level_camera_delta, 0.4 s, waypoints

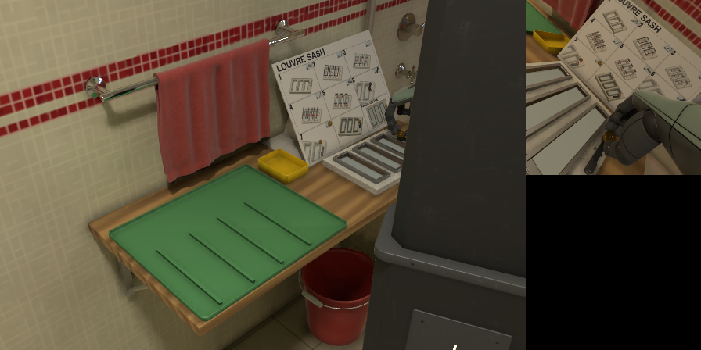R 407 780 1425, 0 100 0, -80 0 60, 18, tips 19 38 148, 31 74 149, 8 75 149, -13 49 75. Base. Camera 832, 0 55 84, 100 0 0

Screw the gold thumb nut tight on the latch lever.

R500501500500559500484t502507499i499496499m500495498r500501495 B500500500
